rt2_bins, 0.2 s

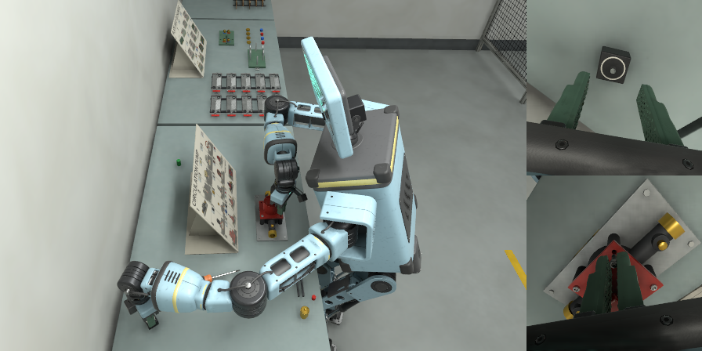R 274 54 87, 0 0 -100, 22 98 0, 8. L 550 573 65, -1 0 -100, -82 57 0, 50. Base. Camera 88 1047 1260, 18 -69 -70, -95 -30 4

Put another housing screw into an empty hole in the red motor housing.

0 128 128 123 131 127 128 243 128 128 128 128 128 128 140 128 128 128
